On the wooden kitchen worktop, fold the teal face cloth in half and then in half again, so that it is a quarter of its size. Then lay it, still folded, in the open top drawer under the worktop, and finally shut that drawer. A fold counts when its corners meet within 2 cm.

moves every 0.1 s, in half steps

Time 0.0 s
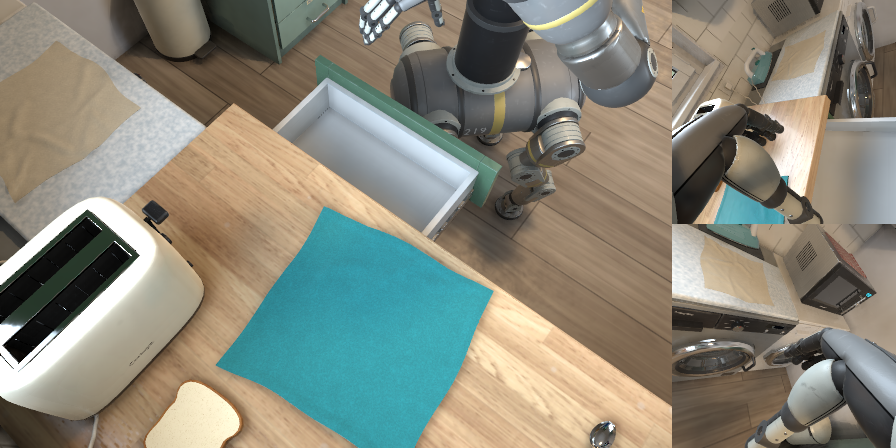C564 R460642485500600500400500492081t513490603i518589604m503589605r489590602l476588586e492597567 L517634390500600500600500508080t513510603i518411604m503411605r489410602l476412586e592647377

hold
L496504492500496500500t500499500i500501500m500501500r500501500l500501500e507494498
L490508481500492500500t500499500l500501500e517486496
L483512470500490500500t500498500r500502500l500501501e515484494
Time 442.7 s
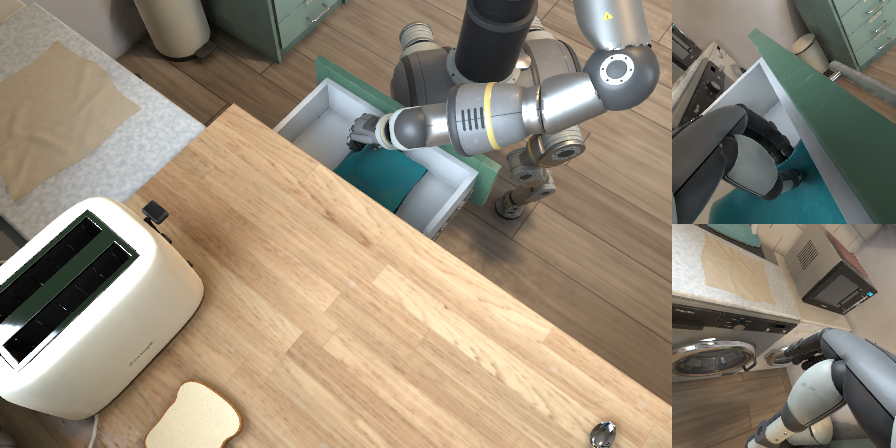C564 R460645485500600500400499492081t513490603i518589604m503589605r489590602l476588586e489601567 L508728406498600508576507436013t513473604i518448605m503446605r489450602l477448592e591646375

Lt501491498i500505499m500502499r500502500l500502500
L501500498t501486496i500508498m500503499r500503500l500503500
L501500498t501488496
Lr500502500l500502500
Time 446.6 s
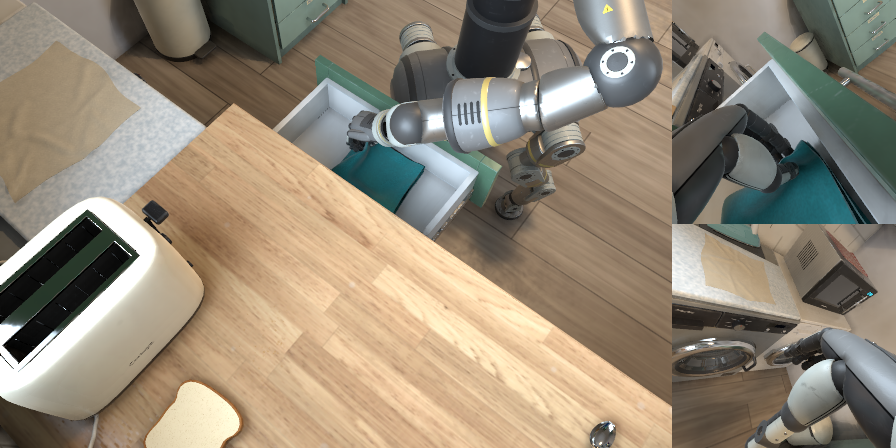C564 R460645485500600500400499492081t513490603i518589604m503589605r489590602l476588586e489602567 L508724405501600508576504436001t513465603i517451605m503452604r489456602l477454592e589641373

L496514505
L498516506
L496514505i500509497
Lt501493498i500507498m500501500r500499500l500499500
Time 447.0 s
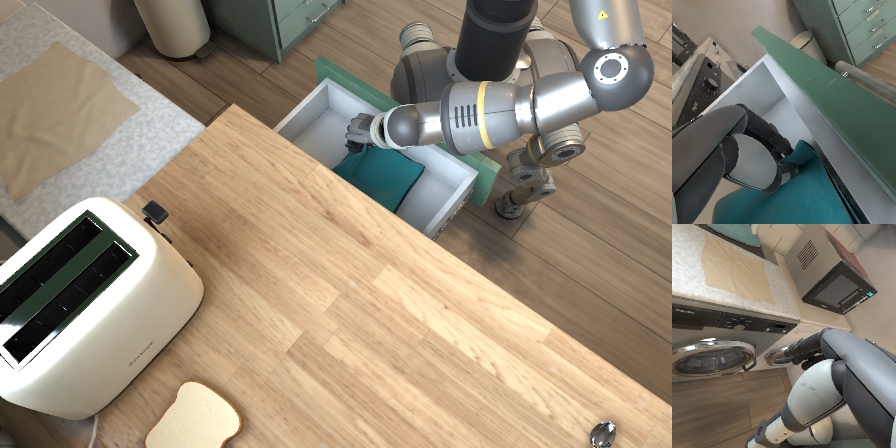C564 R460645485500600500400499492081t513490603i518589604m503589605r489590602l476588586e489602567 L507727406502600508576504435001t513465603i517451605m503452604r489456602l477454592e589645374

L497502500t500501500i500502499m500499500r500495500l500496500
L496500502t500509501i500496500m500495501r500492499l500493500
L493500505t500506501i500499500m500499501r500495500l500495500
L493500505t500508501i500495500m500496501r500494500l500494500
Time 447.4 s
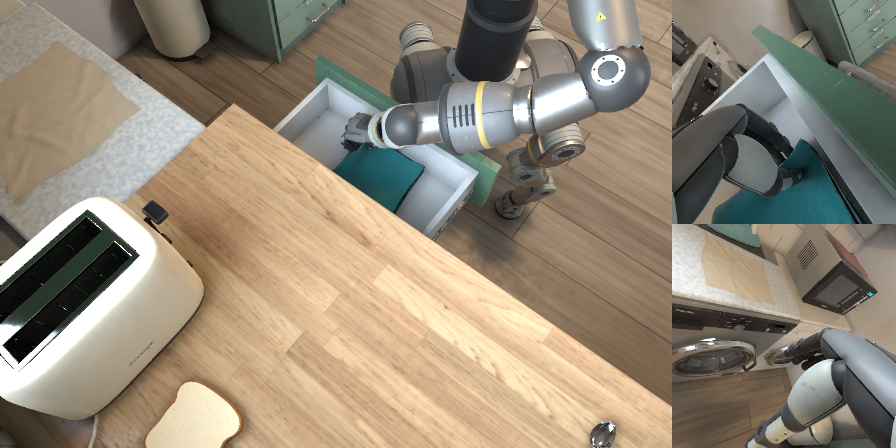C564 R460645485500600500400499492081t513490603i518589604m503589605r489590602l476588586e489602567 L506727406501600508576504436010t513472604i517449605m503449606r489450602l477448592e588646375

L495500506t500503500i500498500m500499500r500497500l500497500
L495500506t500505500i500495500m500496500r500495500l500495500
L492500506t500501500i500499500m500499500r500499500l500499500
L492500506t500503500i500497500m500496500r500496500l500496500
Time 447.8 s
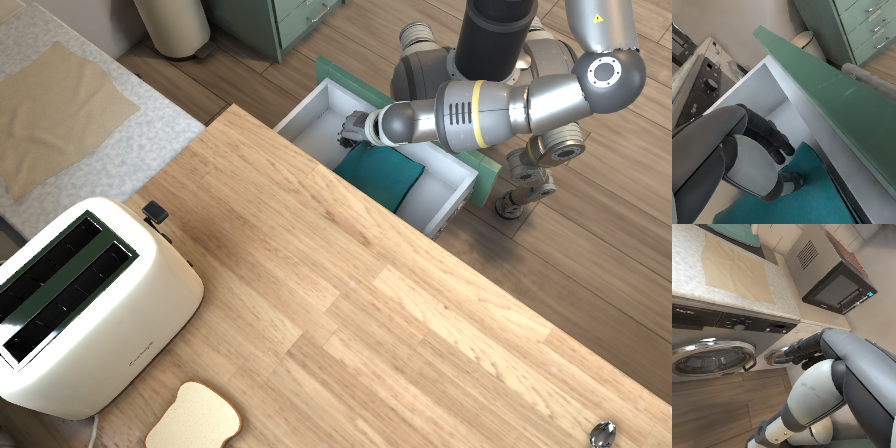C564 R460645485500600500400499492081t513490603i518589604m503589605r489590602l476588586e489602567 L504727407502600508576504436018t513476604i517445605m503446606r489446602l477444592e587647375

L492498506t500501500i500499500m500499500r500499500l500498500
L492498506t500504500i500496500m500495500r500495500l500495500
L493500505t500501500i500499500m500499500r500499500l500499500
L496498502t500504500i500496500m500496500r500496500l500496500
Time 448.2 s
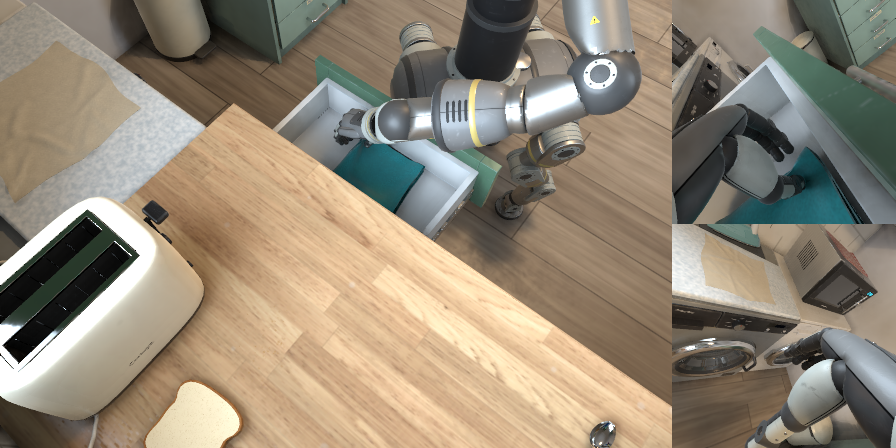C564 R460645485500600500400499492081t513490603i518589604m503589605r489590602l476588586e489602567 L503727409502600508576504436024t512479604i518443605m503442606r489442602l477440592e587648375

L497494500t500501500i500499500m500499500r500499500l500499500
L498482499t500504500i500496500m500496500r500496500l500496500
L498472499t500501500i500499500m500499500r500499500l499499500
L500468497502500501500t500504500i500496500m500496500r500496500l499496500
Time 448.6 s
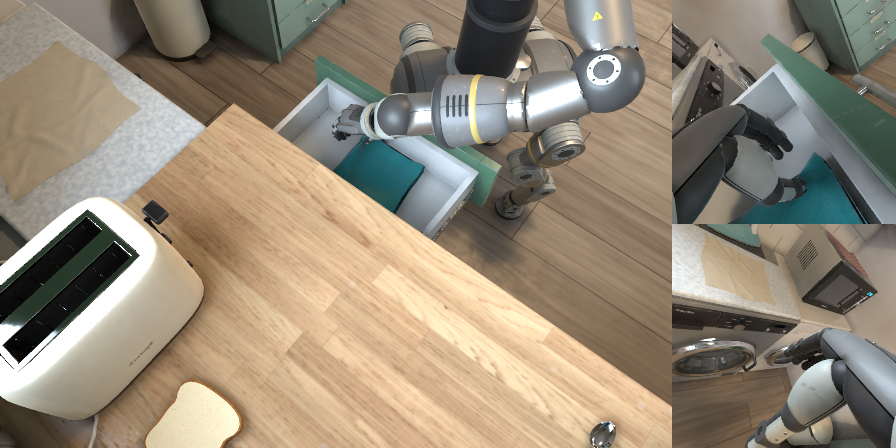C564 R460645485500600500400499492081t513490603i518589604m503589605r489590602l476588586e489602567 L503722408501600508576504436029t512482604i518440605m503439606r489439602l477437592e586646374

L502470494503500503500t500501500i500499500m500499500r500499500l500499500
L503476490t500504500i500496500m500496500r500496500l500496500
L506480487503500503500t500501500i500499500m500499500r500499500l500499500
L511482483505500504500t500504500i500496500m500496500r500496500l500496500
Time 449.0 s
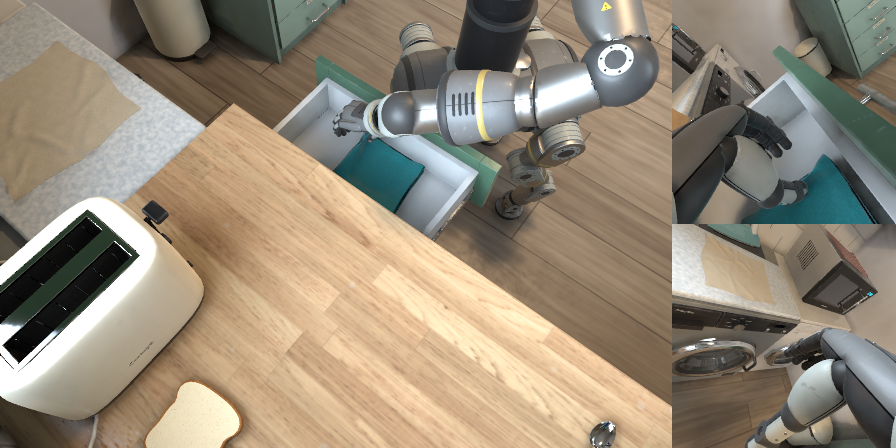C564 R460645485500600500400500492081t513490603i518589604m503589605r489590602l476588586e489602567 L504717406499599510576507436035t512484604i518436605m503436606r489436602l477434592e587640372

L516482477505498504500t500501500i500499500m500499500r500499500l500499500e514464493
L522484471502498504500t500504500i500496500m500496500r500496500l500497500e519468495
L525484467502500504500t500501500i500499500m500500499r500499500l500500499e533486501
L528490466505500504500t501505500i500496500m500496500r500496500l500496500e545508509
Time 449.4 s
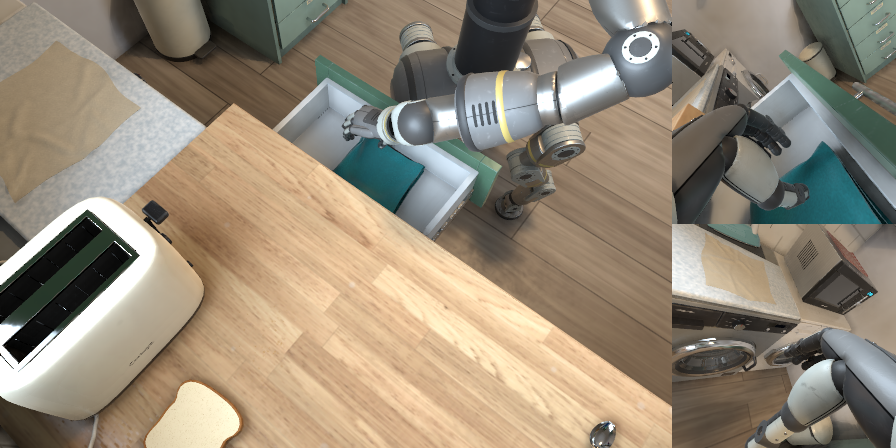C564 R460646485500600500400500492081t513490603i518589604m503589605r489590602l476588586e489601567 L508714400496599512576511436041t512487604i518434605m503434605r489433602l477432592e592634371

L527490465505500504500t501501500i500499500m500499500r500499500l500499500e548516514
L528492466505500504500t500504500i500496500m500496500r500496500l500496500e544518516
R503496500500500500500 L526494469503500505500t500501500i500499500m500499500r500499500l500499500
L523498470503500505500t500505500i500496500m500496500r500496500l500496500
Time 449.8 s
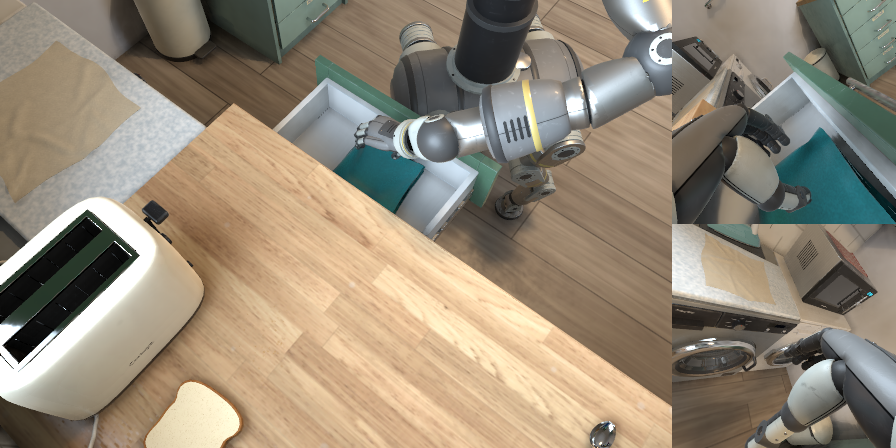C564 R461645485500600500400500492081t513490603i518589604m503589605r489590602l476588586e489602567 L514712393492599515576516437047t513490605i518431605m503431605r489430602l477428592e602638375

L522498471502500504500t500502500i500499500m500499500r500499500l500499500
L524496471502500504500t500504500i500496500m500496500r500496500l501499500
L525496474502500504500t500501500i500499500m500499500r500499500l500499500
L523496472502500504500t500505500i500496500m500496500r500496500l500496499
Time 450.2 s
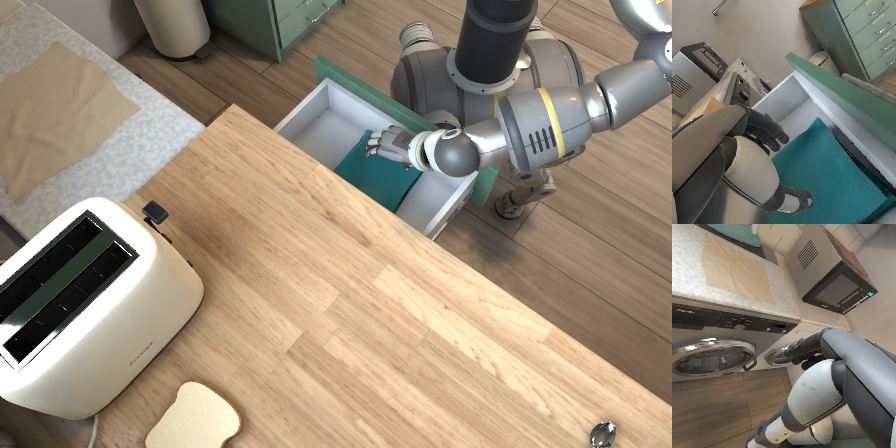C564 R460645485500600500400500492081t513490603i518589604m503589605r489590602l476588586e489602567 L519711387489598517575519437053t513493605i518428605m503428605r489427602l477425592e608642378

L523496472502500504500t500502500i500499500m501499500r500499500l500498500
L522498474502498504500t500504500i500497500m501496500r500496500l500497499e519506511
L521498475502498504500i500498500e515504510
L519498474502500504500m500498500e512508510
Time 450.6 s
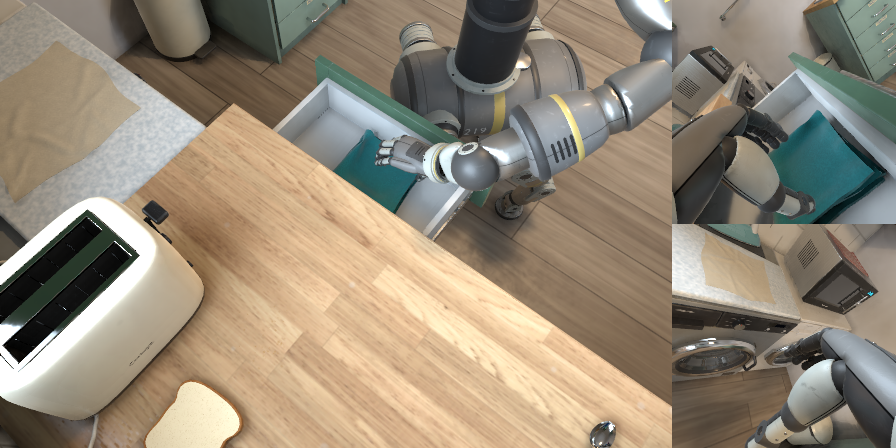C564 R460645485500600500400500492081t513490603i518589604m503589605r489590602l476588586e489601567 L523710381485597518575523438060t512497605i518425606m504424605r489423602l477422591e612643381

L518500476500500506500e511506509
L512502486500500503500e506504505
hold
L500500500
hold
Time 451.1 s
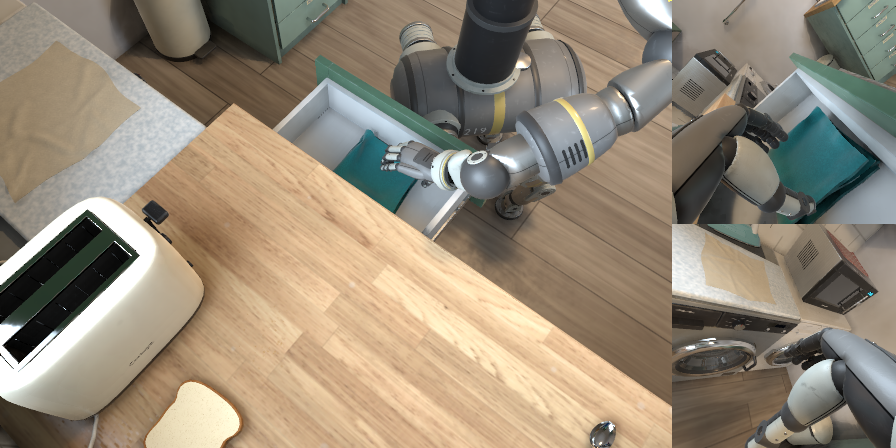C564 R460645485500600500400500492081t513490603i518589604m503589605r489590602l476588586e490601567 L525711379484597518575524438061t512498605i518424606m504424605r489423602l477422591e614644382

R500500500 L499500502t500499500r500501500l500501500
L495504512497500497500
L490508521495500493500m500501500
L488510527495502491500t500496500i500502500
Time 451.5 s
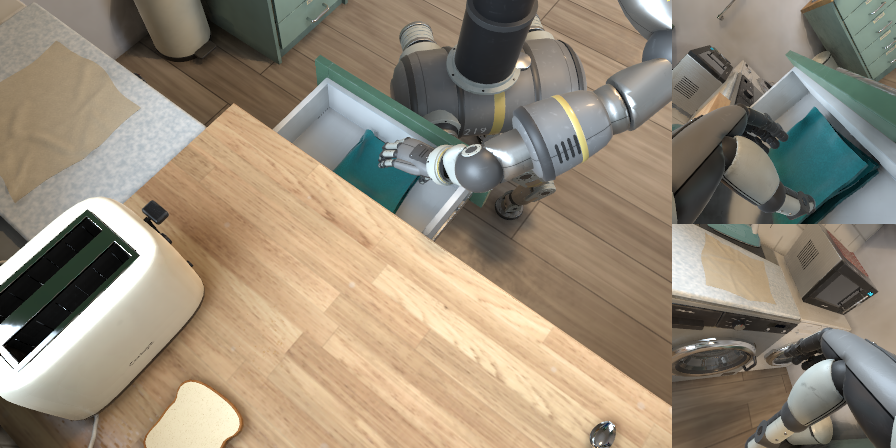C564 R460645485500600500400500492081t513490603i518589604m503589605r489590602l476588586e490601567 L524712382487598516575520437060t512497605i518424606m504424605r489424602l477423591e613643381

L487508528493500489500t500499500i500501500r500501500
L486508530492500491500t500497500i500501500m500501500l500500501
L486508532492500491500t500501500r500501500l500501501
L486510532493502489500e470472477
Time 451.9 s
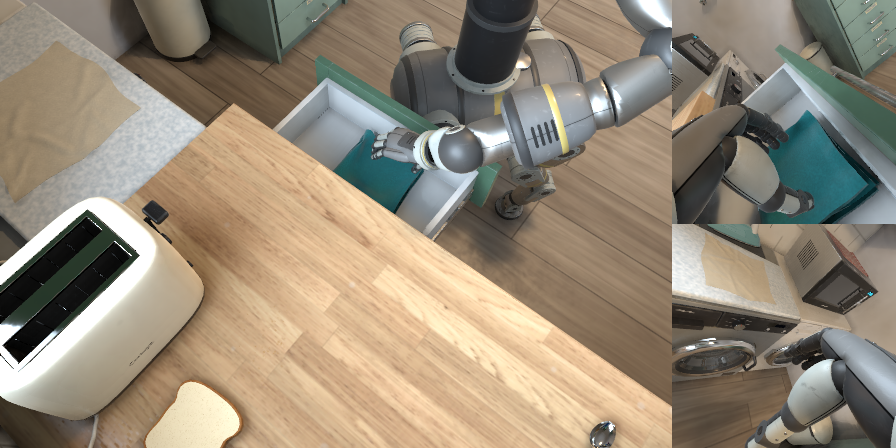C564 R460645485500600500400500492081t513490603i518589604m503589605r489590602l476588586e490601567 L521714388494599511576511436057t513495605i518425606m504425605r489425602l477423591e609639378

L486510530493502489500t500501500i500501500m500501500r500501500l500501500e465470476
L486510530493500489500t500496500l500501500e461472478
L484510531494500492500t500499500m500501500r500501500e460472479
L486514532494500492500t500498500i500501500r500501500l499499500
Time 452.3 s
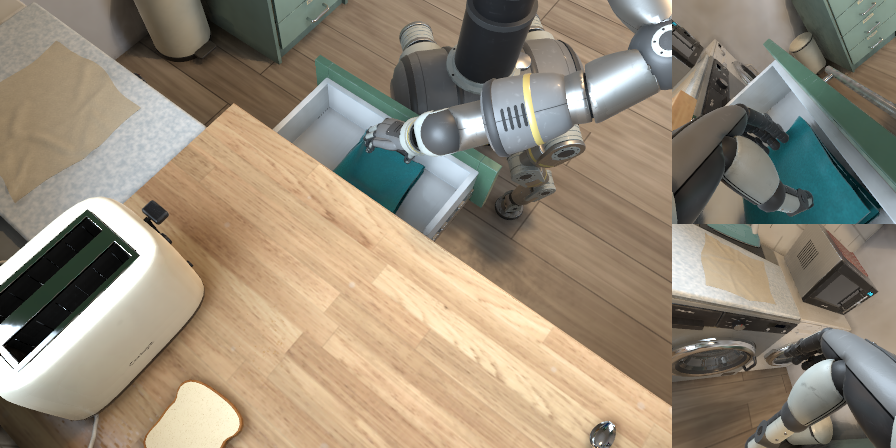C564 R460645485500600500400500492081t513490603i518589604m503589605r489590602l476588586e489601567 L518716395502600506576503435055t513494605i518426606m504426605r489425602l478427592e601633373

L483514530495500491500t500493500i500504500m500503500r500502500
L481514529495502491500t500499500i500499500m499500500
L485512524494502492500t500502500i500501500m500501500
L491506514t500504500i500499500
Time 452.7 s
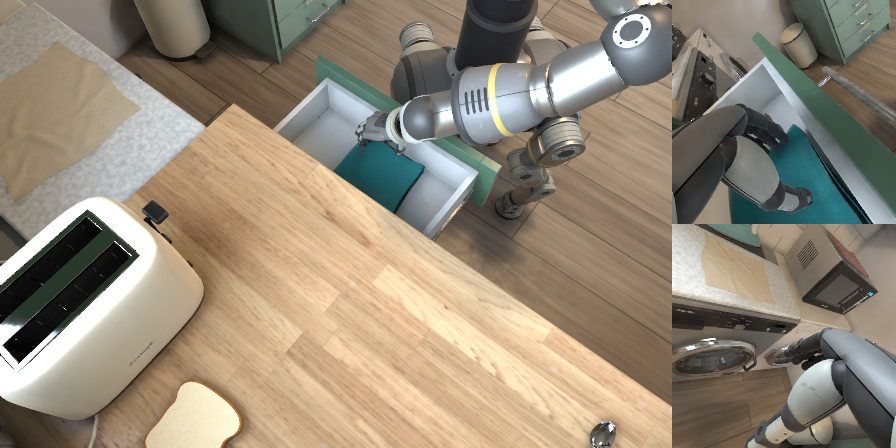C564 R460645485500600500400500492081t513490603i518589604m503589605r489590602l476588586e489601567 L515719400508600502576495435052t513492605i518427606m503427605r489427602l477425592e587625369

L497502503498500499500e497504500
Le520524507
L496504507500500497500i500501500l500501500e509524505
L490508518497500495500e486516501
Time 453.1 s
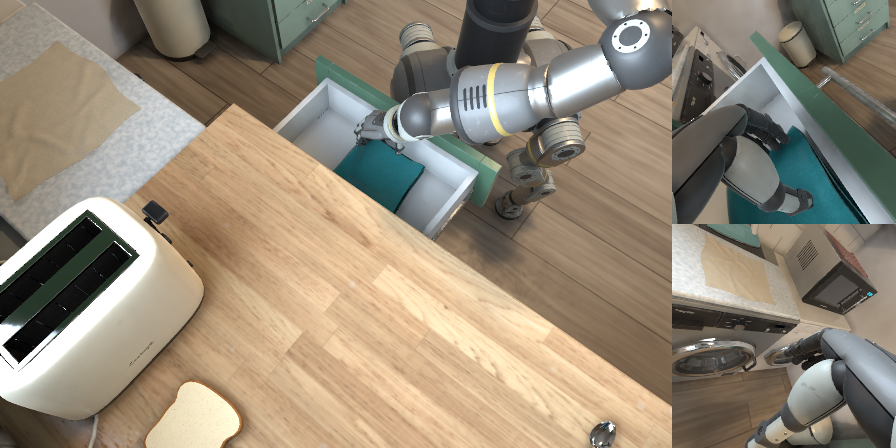C564 R461645485500600500400500492081t513490603i518589604m503589605r489590602l476588586e489601567 L515720401510600501576493435053t513494605i518428606m504427605r489427602l477426592e587628369

L490514515e487520503
L489516507498500499500e500530506
L497518503
L497520503
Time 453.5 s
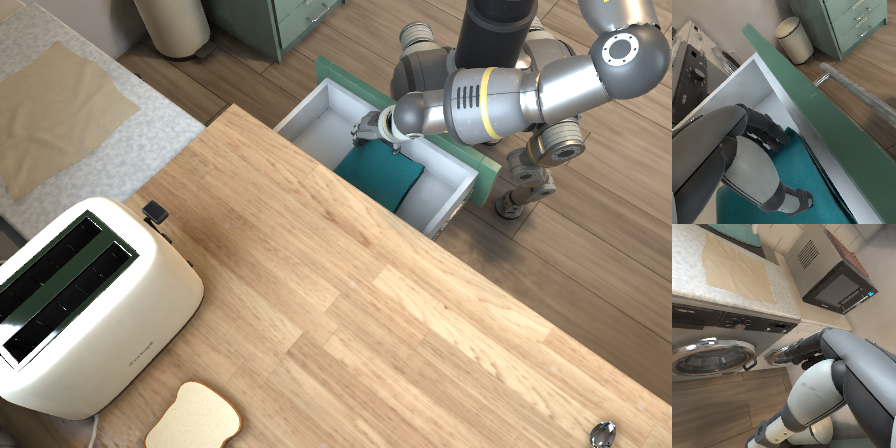C564 R461645485500600500400500492081t513490603i518589604m503589605r489590602l476588586e489602567 L513723403511599500576492435053t513494605i518428606m504427605r489427602l477426592e587634370

L493518505
L495518506
L497514503
L497512503
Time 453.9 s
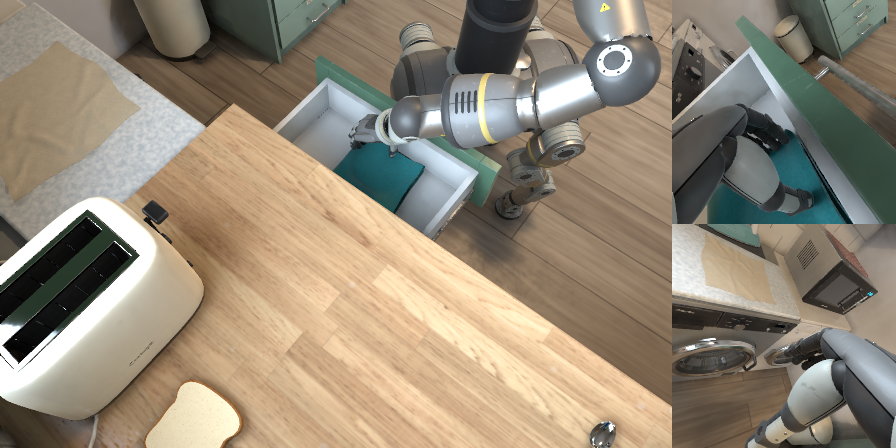C564 R460645485500600500400500492081t513490603i518589604m503589605r489590602l476588586e489602567 L512726404511599500576492435053t513494605i518428606m504428605r489427602l477426592e588640372

L495508503
L497506503
hold
Li500499500
L500502500
Lm499500500
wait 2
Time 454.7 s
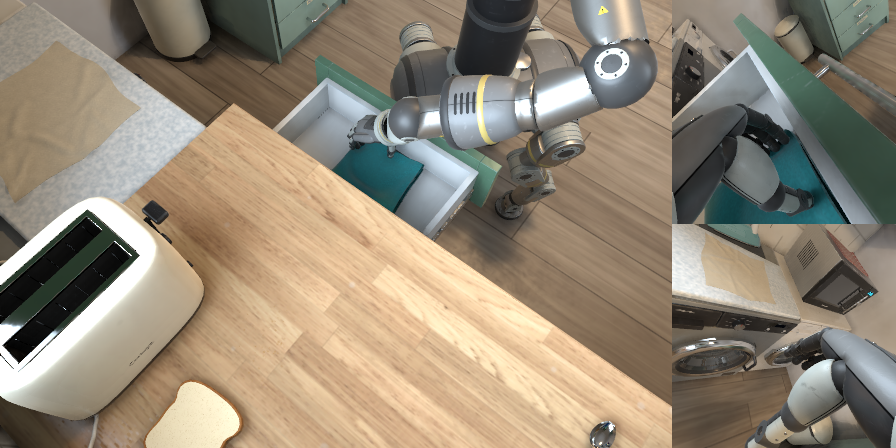C564 R460645485500600500400500492081t513490603i518589604m503589605r489590602l476588586e489602567 L512727404511599500576492435053t513494605i518429606m503428605r489428602l477426592e588642373

L500498500
L498494499
L498486499i500498499
L501480498
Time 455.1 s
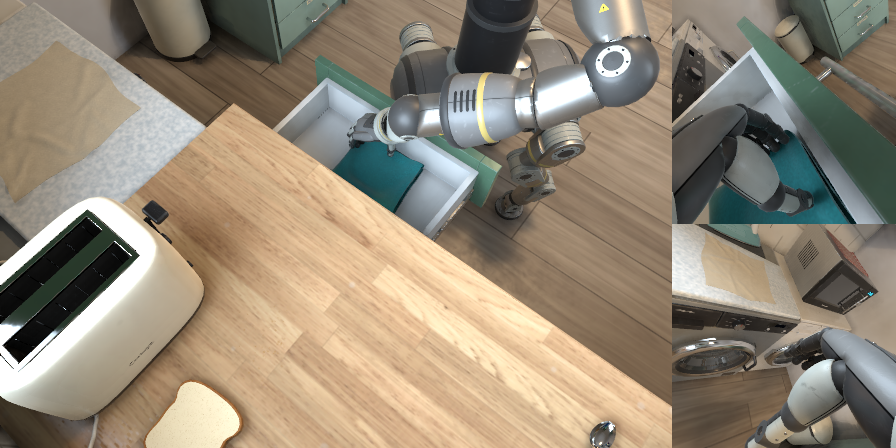C564 R460645485500600500400500492081t513490603i518589604m503589605r489590602l476588586e489602567 L512726404511599500576492435053t513494605i518428605m503428605r489428602l477426592e587640372

L504476493502500501500i500499500m501500500
L506476487503500505500i500501501
L509474484505500507500
L509474484508498506500i500501500
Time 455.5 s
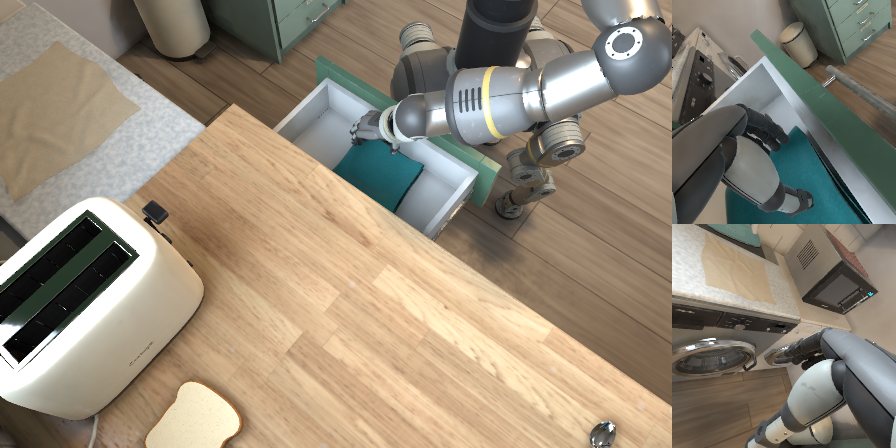C564 R460645485500600500400500492081t513490603i518589604m503589605r489590602l476588586e489602567 L513721402508600502576495435053t513494605i518428606m504428605r489428602l477426592e587631370

L507474482508498506500e517474499
L510474479505500507500e537500505
L511472478505500507500e554520514
L512476476506498508500t500499500e558530518
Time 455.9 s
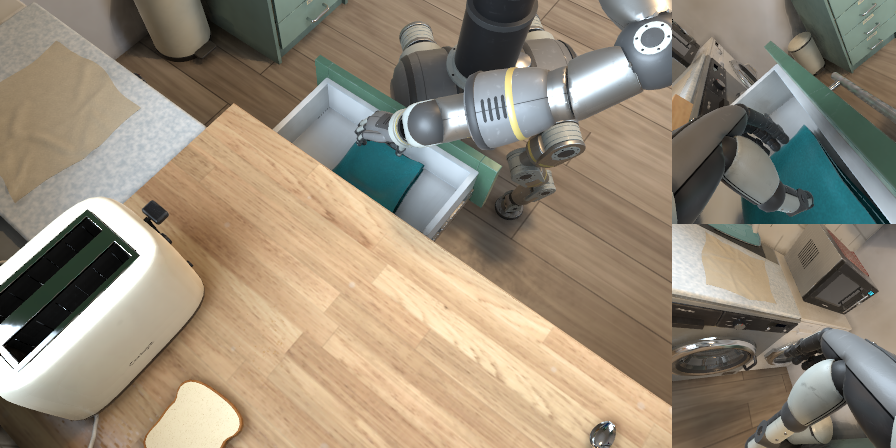C564 R460646485500600500400500492081t513490603i518589604m503589605r489590602l476588586e489601567 L515715398503600507576502435053t513494605i518428605m504428605r489428602l477426592e594630371

L511472475506498508500
L517478473505498507500i500501500r500501500l500501500
L513476472506498508500t500497500i500502500m500501500
L517480473506496508500t500499500i500501500
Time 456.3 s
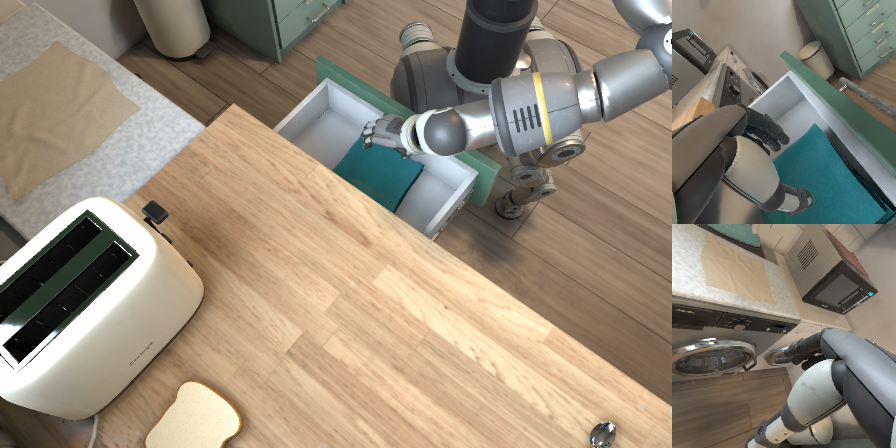C564 R460645485500600500400500492081t513490603i518589604m503589605r489590602l476588586e489601567 L518709392496599512577511437050t513492605i518429605m504428605r489428602l477427592e605635375

L517482473505494507500t500497500i500502500
L517482473503494505500t500501500i500501500r500501500l500501500
L517482473505494507500t500500499
L516482474504494508500t500500499m500501500r500501500
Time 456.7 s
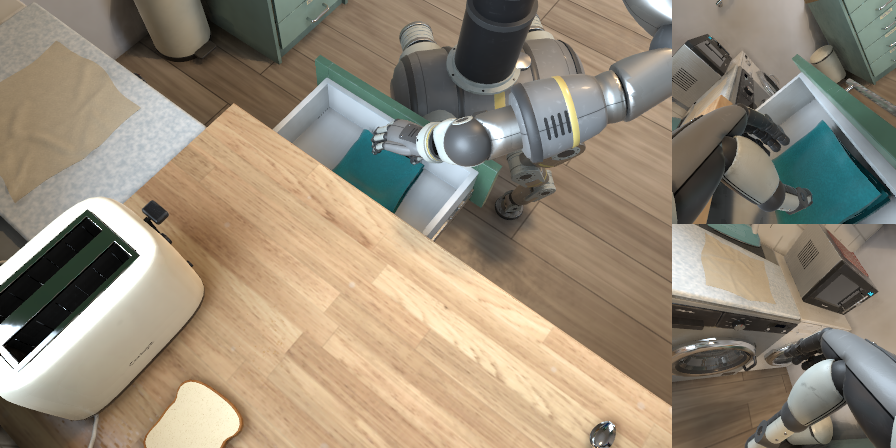C564 R460645485500600500400500492081t513490603i518589604m503589605r489590602l476588586e489601567 L521705386490598515579517441049t513492604i518430605m504429605r489429602l477428592e612639379

L516484474502494507500t500499500
L515488476503494505500
L509494486
hold
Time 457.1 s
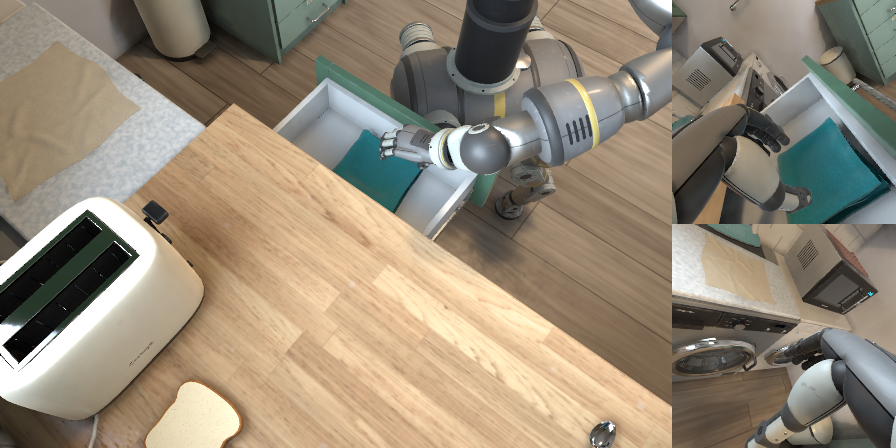C564 R460645485500600500400500492081t513490603i518589604m503589605r489590602l476588586e489601567 L523703382486598516580520444048t513491605i518430605m504430605r489429602l477428592e617641382

L500500500
hold
Lt500498500i500502500m500502500r500502500l500502500
L503496505500496503500t500497500m500501500e513514513
L505494512502494507500t500492500i500504500m500502500r500505500l500504500e522524524
L508492515502492510500t500498500i500502500m500503500r500502500l500502500
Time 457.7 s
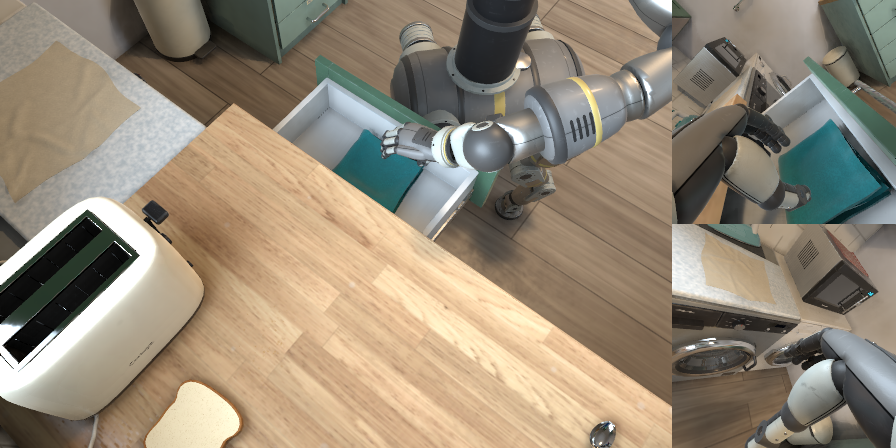C564 R460645485500600500400500492081t513490603i518589604m503589605r489590602l476588586e489601567 L524702383484597516581523446043t513488605i518432605m504431605r489432602l477430592e619643385

L510492516502490510500t500499500m500501500r500504500l500504500
L511494517502490510500t500494499i500504500m500503500r500504500l500504500
L510492522502490510500t500497500i500503500r500503500l500502500
L513492524504488511500t500496500i500505500m500505500r500505500l500504500e536526544
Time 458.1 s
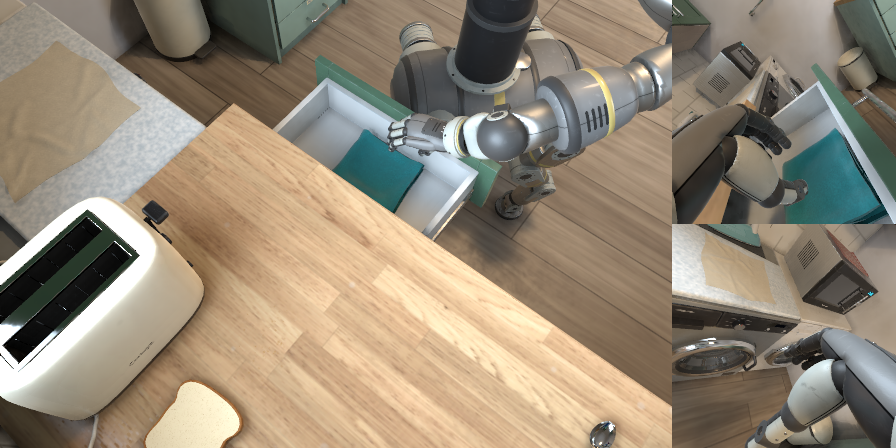C564 R460645485500600500400500492081t513490603i518589604m503589605r489590602l476588586e489601567 L526700387475596516583529453035t513483604i517436605m504434605r489436602l477435592e626646391

L514494527505486512500t500497500i500505500m500506500r500505500l500505500e536540556
L512494529504486514500t500496500i500505500r500505500e536536559
L514496533504486514500i500505500m500505500r500505500l499505500
L519500537503482513500t500497500i500505500m500505500r500505500l499505500
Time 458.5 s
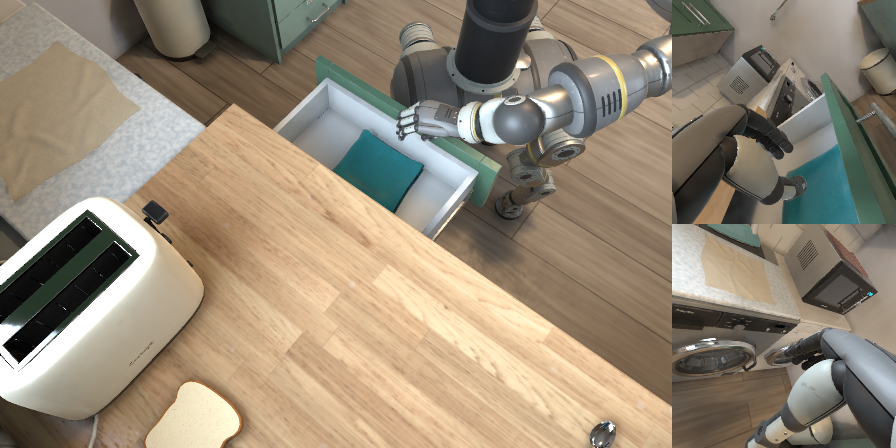C564 R461645485500600500400500492081t513490603i518589604m503589605r489590602l476588586e490601567 L529699393465592516584539462026t513479604i517442605m504440605r489442602l477440592e633653403

L516502540502478510500t500496500i500505500m500505500r500505500l500505500
L517502545502476507500i500505500m499505500r500505500l500505500
L520504551501474508500t500496500i500505500m499505500r500505500l500505500e539510577
L523504553501472508500t500496500i500505500m500505500r500505500l500505500e537524602
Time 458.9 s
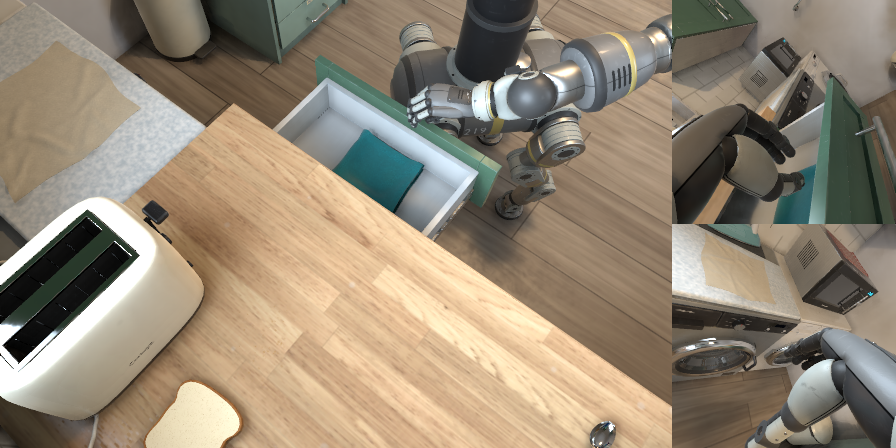C564 R460645485500600500400500492081t513490603i518589604m503589605r489590602l476588586e490601567 L532699403456589510587545478016t513476604i517448605m503446605r489448602l477446592e642655417

L520504551501474508500t500496500i500504500m500505500e529526608
L510502532500484506500t499496500e518506557
L504502511t500498499i500502499m500501499e509482495
L502502501t499500500i500501500m500501500r500501500l500501500e507468464
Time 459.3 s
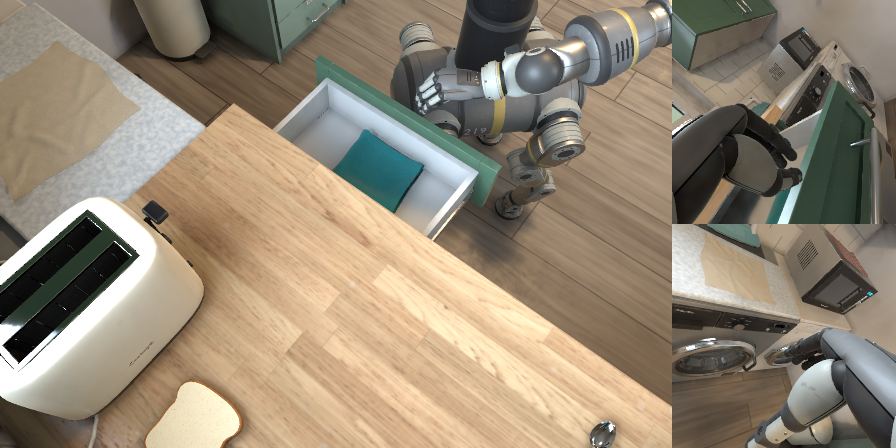C564 R460645485500600500400500492081t513490603i518589604m503589605r489590602l476588586e490601567 L535700409452587505587548489007t513471604i517452605m503451605r489452602l477450592e647656429

L507506514502492501500t500497500i500504500m500504500r500505500l500504500e514468486
L511506533503480505500r500506500l500505500e521480534
L522506539501472508500t500496500i500505500m500505500l500505500e523492572
L526510535499470507500t500496500i500504500m500504500e520498585
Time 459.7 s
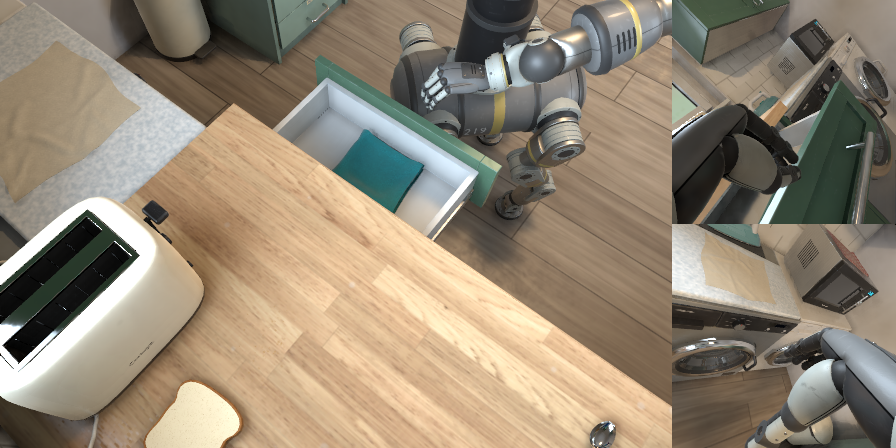C564 R460645485500600500400500492081t513490603i518589604m503589605r489590602l476588586e489602567 L537701414449586499586551500001t513469604i517456606m503455605r489457602l477454592e651651434

L522518529499470504500t500496500l500502500e513502587
L518526528499472504500t500496500e507502576
L517530527499472507500t500496499i500504499m500502499e509482511
L519534524499472504500t501490497i499506498m500503499e509478476
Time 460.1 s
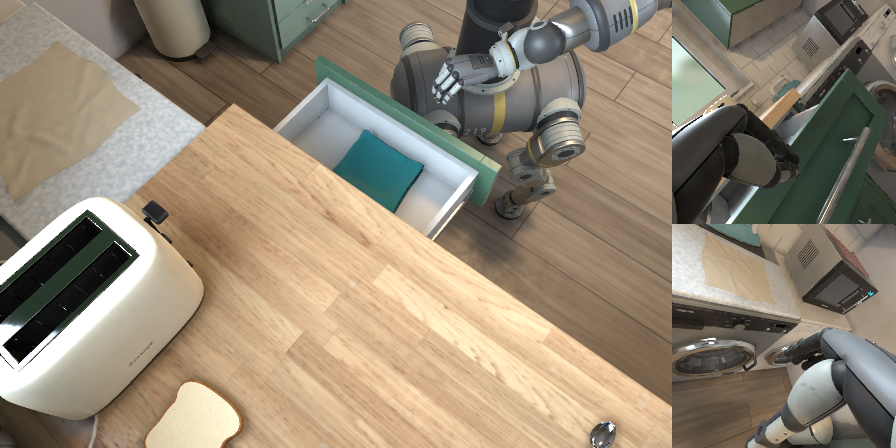C564 R460645485500600500400500492081t513490603i518589604m503589605r489590602l476588586e489602567 L542706420447584487582555518000t512466605i518457606m503458605r489458602l477456592e653650446

L516536518499474504500t502486495i499508497m501504498e501496496
L513540516500474503500t502487495i499508497e495516519
L507536516500474503500t502490496i500507497m500502499e490522521
L504534511499474502500t502490496e489524517
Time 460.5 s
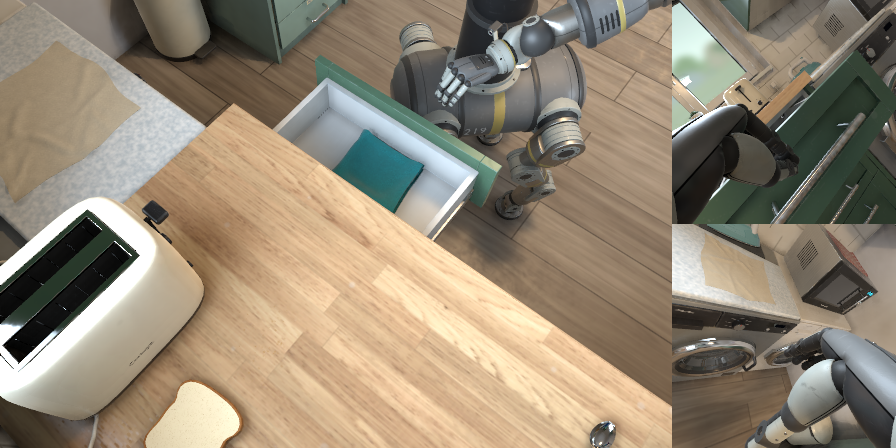C564 R460645485500600500400500492081t513490603i518589604m503589605r489590602l476588586e490601567 L544713424448582477575557534000t512463604i518457606m504459605r489458602l477456592e653651447

L504538508500476500500t502489496i499508497m500503499e486528514
L499536507500478500500t502487494i498509496m501503498e485528508
L499536507500480500500e483530504
L500540506500480500500t502488495m500503498e482532500
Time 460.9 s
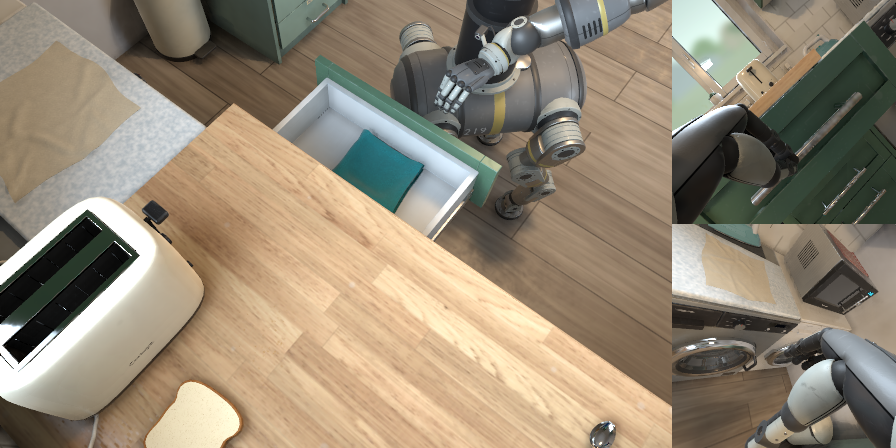C564 R461645485500600500400500492081t513490603i518589604m503589605r489590602l476588586e489602567 L545720425452582469569557544000t512463604i517457606m504459605r489458602l477456592e649658449

L497538503500482500500i500510496e478532492
L500538500500484500500e479530485
L495538496500486500500e477530481
L494536495500488500500e475530479
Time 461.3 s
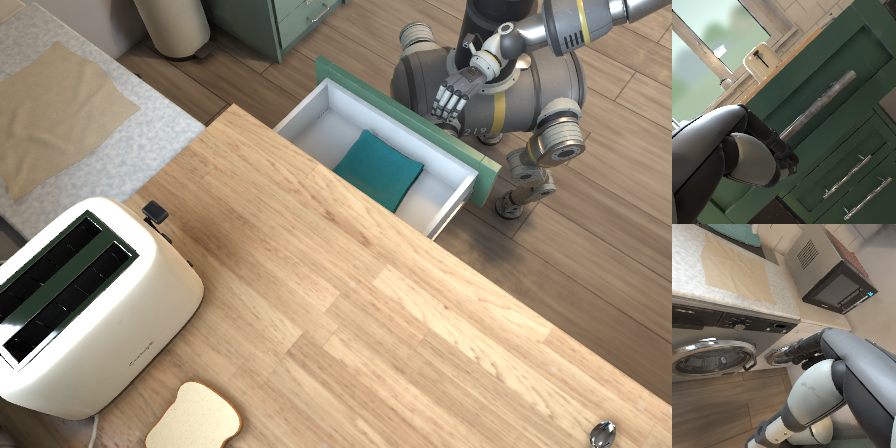C564 R460645485500600500400500492081t513490603i518589604m503589605r489590602l476588586e489601567 L545729425456582462562558553000t512462603i517457606m503459605r489458602l477456592e644664446

L497524495e484518484
L498510496e492508494
Le498502499
hold
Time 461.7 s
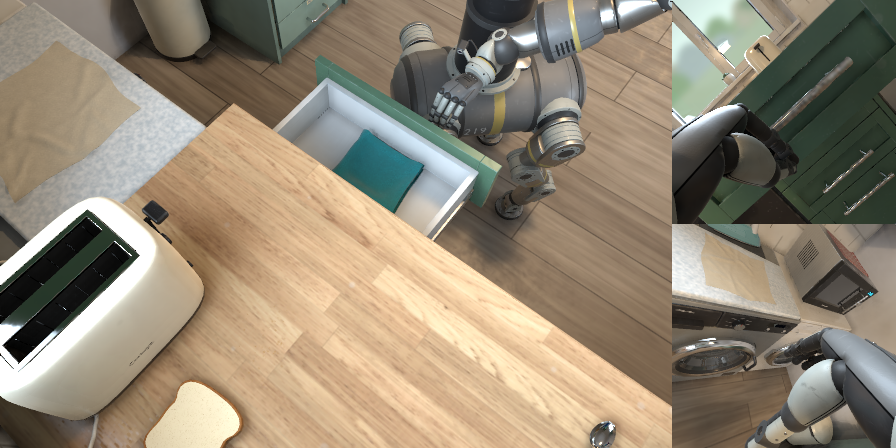C564 R460645485500600500400500492081t513490603i518589604m503589605r489590602l476588586e489602567 L544733424457582461560558555000t512462603i517457606m503459605r489458602l477456592e642667444

hold
L497500497e496502492
L497500495e495502481
L495500491e493502474
